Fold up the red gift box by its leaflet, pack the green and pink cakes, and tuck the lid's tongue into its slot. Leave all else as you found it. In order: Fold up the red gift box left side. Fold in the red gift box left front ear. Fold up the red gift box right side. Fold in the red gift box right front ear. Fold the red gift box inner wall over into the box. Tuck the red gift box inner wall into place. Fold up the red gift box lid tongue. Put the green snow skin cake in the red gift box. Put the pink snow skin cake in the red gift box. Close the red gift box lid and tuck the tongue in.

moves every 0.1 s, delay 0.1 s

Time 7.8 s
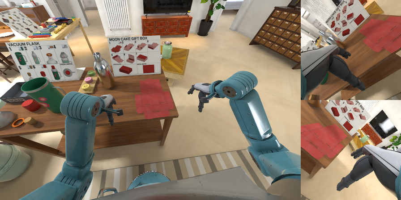C551 R557601332500600500482500598096t515488623i521606624m504606625e601597266 L454603314500600500518500402096t515512623i521394624m504394625e437608248

hold
B503497500
B511488500
B522477499
B531467499
B536462499
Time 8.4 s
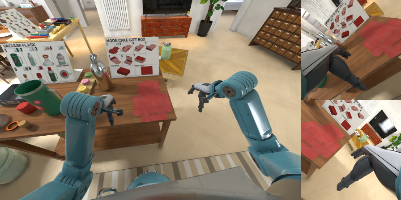C550 R557601332500600500482500598096t515488623i521606624m504606625e600597264 L455603315500600500518500402096t515512623i521394624m504394625e435608246

B537461500
B534464500
B527471499
B518481499
B508492500
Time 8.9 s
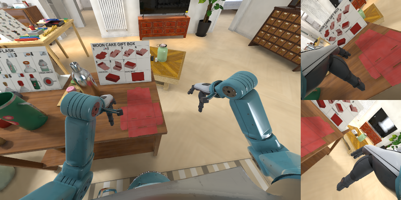C551 R557601332500600500482500598096t515488623i521606624m504606625e600597264 L454603314500600500518500402096t515512623i521394624m504394625e435608246

hold
hold
hold
hold
hold
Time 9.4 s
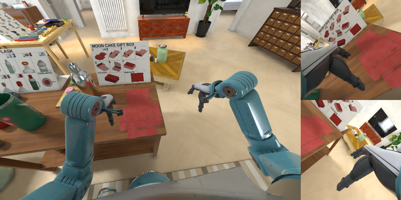C551 R557601332500600500482500598096t515488623i521606624m504606625e601597266 L454603314500600500518500402096t515512623i521394624m504394625e437608248

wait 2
Li498500500m500512501
Li496500500m500543488
Li495500500m501558464
Lm502543455
Li498500500m502519466
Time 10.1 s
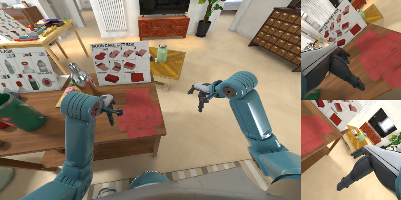C551 R557601332500600500482500598096t515488623i521606624m504606625e601597266 L454603314500600500518500402081t515512623i517394624m504437612e437608248

hold
Lm500502493
Lm500501495
hold
Ri498500500m500488501
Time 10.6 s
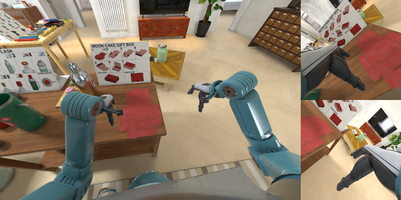C551 R557601332500600500482500598096t515488623i521606624m504606625e601597266 L454603314500600500518500402072t515512623i516395624m506456576e437608248

Ri496500500m500457488
Ri495500500m501442464
Rm502457455
Ri498500500m502481466
hold
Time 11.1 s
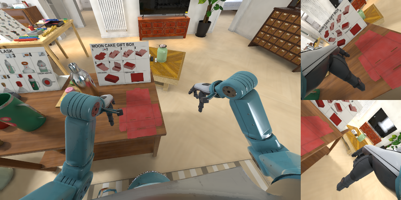C551 R557601332500600500482500598074t515488623i516605624m505548593e601597266 L454603314500600500518500402072t515512623i516394624m506457574e437608248

Rm500498493
Rm500499495
R490503502500498500500t500505501i500495501 L500503504500506500500t500495501i500504501e489499500
R470510505500493500500t500510501i500490501 L499509512501518500500t500490501i500510501e467496500
R455515508500489500500t500512501i500488501 L497514517501528499500t500488501i500512501e455492500
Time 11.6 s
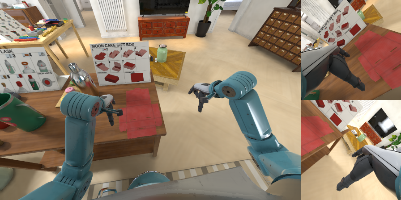C550 R556602332500600500481500598070t515489623i516604624m506543575e600597267 L455603315500600500515500401070t515511623i516396624m506457574e435608248

R450515510500487500500t500511499i499487495 L497515519501531498500t500489499i500513495
R450514511500487500500t500511494i500487488 L498514520502531498500t500489494i500513488
R450514510500487500500t500512486i501487483 L498514520502532498500t500488486i500513483
R449515510500487501500t500511484i500495491 L497514519502532498500t501489484i500505491
R449516510501488501500t500504491i500497494 L497515518502532498500t499496491i500503494
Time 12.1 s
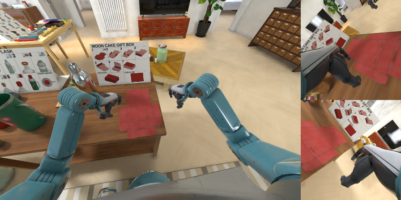C551 R530609337501600499459501591038t516509618i516580614m506543574e586600276 L454611325502600501461502408038t516491618i516419614m506457574e418604249

R450516511501488501500t500502497i500501500 L498515519503532498500t500498497i500499500
R451515512500487501500t499503500i500497499m500500499 L498514520502531499500t499497500i500503499m500500499
R455518511500488501500t500502498i500499499m500501500 L498517518502529499500t500498498i500501499m500499500
R464525508501491500500t500502499i500498499 L498525515502524499500t500498499i500502499
R477525504501494500500t501506499i501495499m500500498 L499525510502516499500t501494499i501505499m500500498
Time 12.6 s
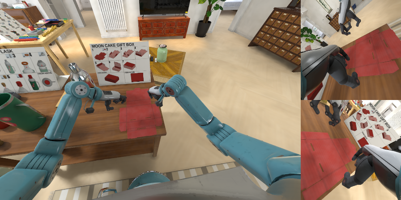C551 R504618343500600499439501580029t515516609i516577609m506543574e570600283 L453619335505600502417506445029t515484609i516423609m506457574e413596258

R490514502t501500499i500500499m500499500 L500514505501508500500t501490497i501510496m500500497
Rm500500501 Lt500501499i500499500m500500501
L500500500500500500500m500500502
hold
Ri500501500
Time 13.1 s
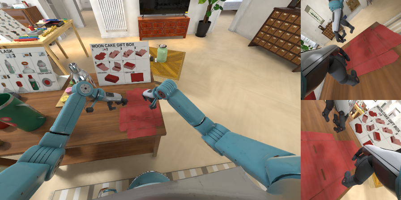C550 R497625344501600500435500576028t516517607i516576607m506544574e566600283 L452626338506600503409507458025t516481607i516425608m506456574e414594261

R499502500 L499502500
R499509499e497511499 L499510500e496508501
R499517499499500500500e497521500 L499518500e491516502
R500521500e498526502 L500520501e489520503
R500516501e499521502 L500515501500500500500e490516503
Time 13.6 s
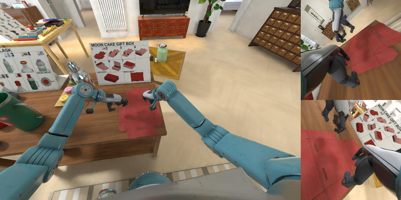C550 R497626342500600499435501576029t516517607i516577607m506544575e566601282 L452627337506600502410507458028t516483607i516423608m506456574e412594260

L500507500
R500500500501500500500 Le494501500
hold
hold
L500500500
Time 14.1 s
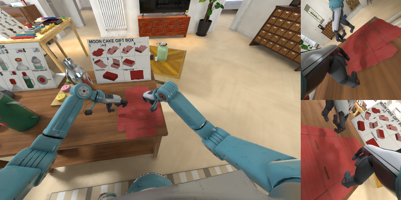C550 R498624340500600500435500576029t516517607i516577607m506544575e566602280 L453626335506600503410507458028t516483607i516423608m506456574e409593259

hold
R501507498 L501504499
R503516495500501501500 L502510497
R504519494 L503513496
R502516496 L503512496
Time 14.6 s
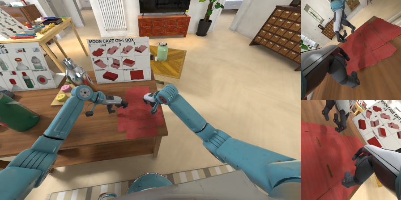C551 R499628339500600500436500577029t516517607i516577607m506544575e567603278 L453628334506600502410507458028t516483607i516423608m506456574e409594258

R500513499 L502508498500501500500
R500512500 L501503499
R500508501
hold
hold
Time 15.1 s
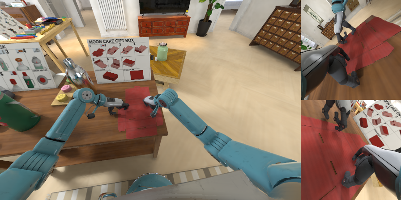C550 R499632339499600500436499577029t516517607i516577607m506544575e568605276 L454631333506600503409507459028t516483607i516423608m506456574e410595257

Rt499500500
hold
L499501501
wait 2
L500501501
Ri500500501 L501505502
L502509503
Rt500499500 L504507502
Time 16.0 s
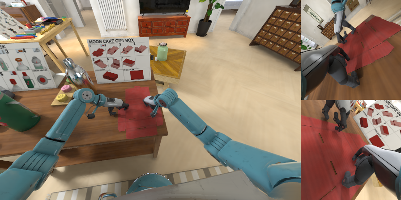C550 R499632339500600500436500577029t516517607i516577607m506544575e568604276 L454632333506600502409507459028t516483607i516423608m506456574e410595257

L506505502
L507505502
L506505501
Rt499500500 L505504500
L504503500500500499500
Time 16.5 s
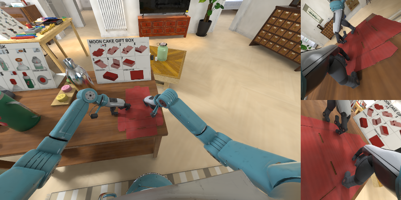C550 R499632339500600500436499577029t516516607i516577608m506544575e568605276 L456633334506600503409506458029t515484607i516423608m506456574e412595258

L504500501
L504497501t502499499
L505492501
L506488502
L508487503t502497498
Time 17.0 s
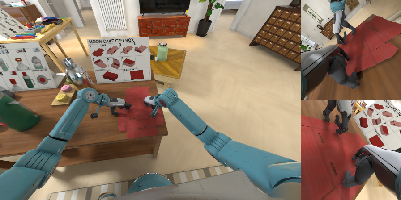C550 R499632339500600500436499577029t515516607i516577608m506544575e568604276 L457631334506600502409506459030t515485607i516423608m506456574e412595258

Rt501500500i500501500 L511487503
L514487502t502497498
L517489502
R500507500499500500500 L519493502t502497499
Rt502499501 L520498502
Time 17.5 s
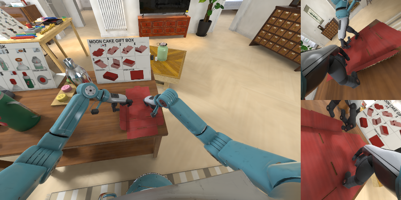C550 R499632339500600500436499577029t515517607i516577607m506544575e568604276 L461624335506600503409507459029t516483607i516423608m506456574e413594261

L519504502t501499499
Rt502499501i499501501 L517508502
Rt502499500 L515509503t501501500
Rt502499500 L513507503t500502500
L510507502
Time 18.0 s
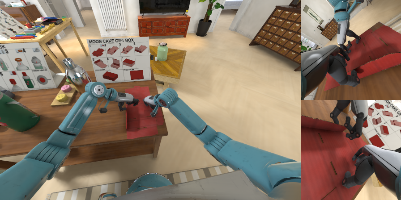C550 R499632339500600500436500577029t515516607i516577607m506544575e568604276 L470624336506600502409507459026t517481606i516423608m506456574e418594264

Rt503500500 L507507502t500502500
L505507502t499502500
L503506501
L501504501t499502500
R499507499 L498502499
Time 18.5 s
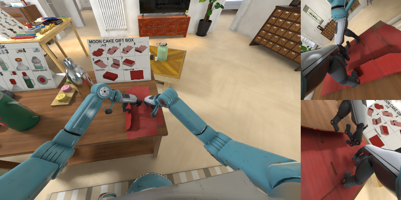C550 R499632339500600500436500577029t516517607i516577607m506544575e568604276 L473627337506600503409507458028t517483607i516423608m506456574e420595264

L492499491
L487497482
Rt502499501 L485499474
L486504470
L490506470
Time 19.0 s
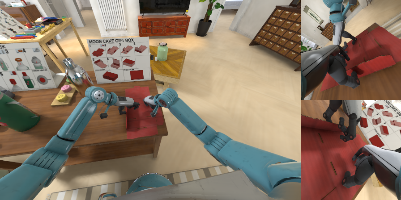C550 R499632339500600500436500577029t516517607i516577607m506544575e568604276 L469626329506600503409507458029t516484607i516423608m506456574e415597258

L495506471500499500500t500499500
L500504473500492500500
Rt502499500 L505501477499485500500
L509497489499482500500
L511496500500482500500
